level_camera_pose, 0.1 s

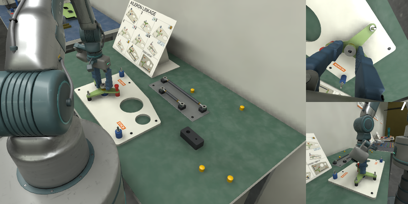R -244 633 894, 0 100 -1, -91 0 41, 38. Base. Camera 684, 0 64 77, 100 1 0
R439658473500600499409500541038 B500500500

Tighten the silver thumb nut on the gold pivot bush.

R439658471500600499400500493038
